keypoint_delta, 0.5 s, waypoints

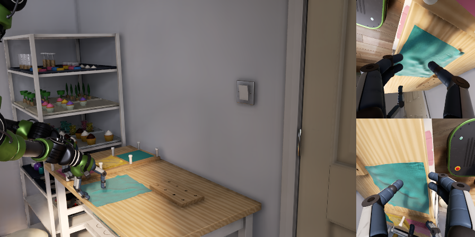R -333 541 1251, 24 94 25, -82 33 -46, 52, tips 0 -35 145, 12 34 147, -12 34 146. L -422 526 1398, 44 90 -5, 51 -20 84, 51, tips 0 35 145, 12 -34 146, -12 -34 146. Base. Camera 1383, -1 21 98, 100 3 0

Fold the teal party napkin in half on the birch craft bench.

R498500500505499502498502497t500500500i500500500m500500500 L494515483483499541451522564t500500500i500500500m500501500 B500500500
